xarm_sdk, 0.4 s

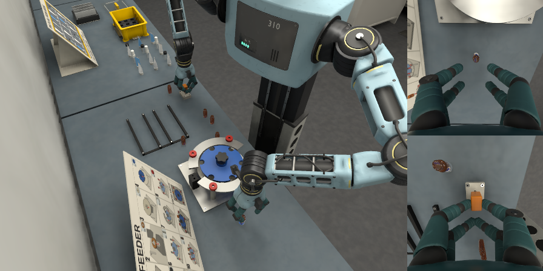R 87 -384 910, 0 0 -100, -95 31 0, 12, tips 19 -12 130, 19 16 130, -19 5 128, -19 -6 128. L 390 208 964, 0 0 -100, -95 31 0, 40, tips 19 28 131, 19 -29 131, -19 -28 131, -19 28 131. Base. Camera 742 396 1753, -46 -47 -76, -70 71 -2
right.set_servo_cartesian([86.8, -383.9, 910.0, -179.8, 0.0, -108.3])
right.set_gripper_position(91)
right.move_thumb(18.8, -11.9, 130.0)
right.move_index(18.6, 16.3, 130.5)
right.move_middle(-18.6, 5.0, 127.9)
right.move_ring(-18.6, -5.7, 127.8)
left.set_servo_cartesian([390.2, 207.7, 964.4, -180.0, 0.0, -108.1])
left.set_gripper_position(308)
left.move_thumb(18.9, 28.2, 131.4)
left.move_index(18.6, -28.5, 131.1)
left.move_middle(-18.6, -27.8, 130.7)
left.move_ring(-18.6, 27.8, 130.9)
base.move(0.0, 0.0, 0.0)

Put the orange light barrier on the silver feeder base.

right.set_servo_cartesian([86.3, -384.7, 923.0, -179.8, -0.1, -108.4])
right.set_gripper_position(0)
right.move_thumb(18.8, 3.8, 122.7)
right.move_index(18.6, -8.0, 118.8)
right.move_middle(-18.6, -11.4, 118.4)
right.move_ring(-18.6, 10.9, 118.3)
left.set_servo_cartesian([390.4, 207.6, 964.3, -179.9, -0.1, -108.1])
left.set_gripper_position(307)
left.move_thumb(18.7, 28.0, 130.9)
left.move_middle(-18.6, -28.1, 130.7)
left.move_ring(-18.6, 27.6, 130.8)
